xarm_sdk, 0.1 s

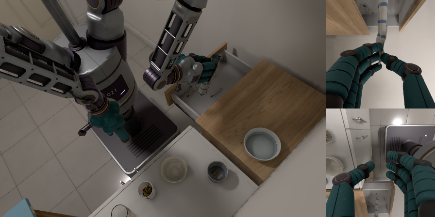R 387 -114 310, -1 1 -100, -100 0 1, 35, tips 0 -33 232, 37 31 234, 0 30 234, -37 31 234. L 429 419 342, 1 87 -49, -100 1 0, 0, tips 0 14 230, 37 -6 233, 0 -14 236, -37 -7 232. Camera 924 -135 1220, -46 22 -86, 65 74 -15
right.set_servo_cartesian([387.1, -114.4, 310.3, 179.3, 0.8, -89.9])
right.set_gripper_position(149)
right.move_thumb(0.0, -33.5, 231.9)
right.move_index(36.8, 30.9, 234.3)
right.move_middle(0.0, 30.2, 234.1)
right.move_ring(-36.8, 30.8, 234.3)
left.set_servo_cartesian([429.3, 419.3, 341.9, -179.4, 60.4, -90.3])
left.set_gripper_position(0)
left.move_thumb(0.0, 13.6, 230.4)
left.move_index(36.8, -5.8, 232.6)
left.move_middle(0.0, -14.0, 235.7)
left.move_ring(-36.8, -7.1, 232.5)

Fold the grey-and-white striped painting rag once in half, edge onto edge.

right.set_servo_cartesian([386.8, -113.9, 310.7, 179.4, 0.7, -90.0])
right.set_gripper_position(150)
right.move_thumb(0.0, -33.3, 231.8)
right.move_index(36.9, 31.0, 234.2)
right.move_middle(0.0, 30.3, 234.1)
right.move_ring(-36.9, 30.6, 234.1)
left.set_servo_cartesian([446.0, 419.2, 383.3, -179.4, 59.7, -89.6])
left.move_thumb(0.0, 6.6, 227.5)
left.move_middle(0.0, -5.8, 232.4)
left.move_ring(-36.9, -7.4, 232.6)
